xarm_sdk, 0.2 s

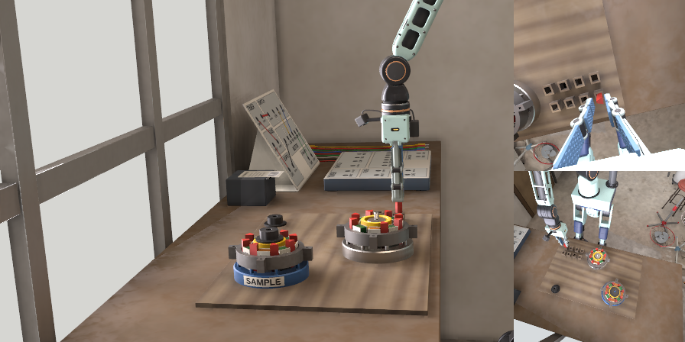R 398 -62 80, 0 0 -100, 2 -100 0, 25. Base. Camera 272 1652 495, 26 -95 -20, -97 -25 -6
arm.set_servo_cartesian([398.4, -61.7, 80.1, -179.9, 0.3, 1.3])
arm.set_gripper_position(153)
base.move(0.0, 0.0, 0.0)

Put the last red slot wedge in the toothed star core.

arm.set_servo_cartesian([398.2, -61.3, 76.6, -180.2, 0.2, 1.6])
base.move(-0.1, 0.0, 0.0)
